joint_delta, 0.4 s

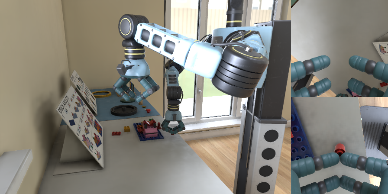R joints 58 33 -104 116 -129 77 86, 289 -68 24, 0 0 -100, -100 -10 0, 0, tips 19 -8 109, 19 9 109, -19 7 108, -19 -6 108. L joints 63 71 -46 112 -92 110 18, 423 340 318, 0 1 -100, 94 -34 0, 22, tips 19 19 109, 19 -19 109, -19 -19 109, -19 19 109. Torso joints 711. Base. Camera 337 970 511, 9 -96 -27, -100 -8 -1

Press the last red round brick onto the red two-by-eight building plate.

R515508515531520525507500t500502499i500497498m500497498r500502498 L500500500500500500500501t500500500i500500500m500500500r500500500 B500500500
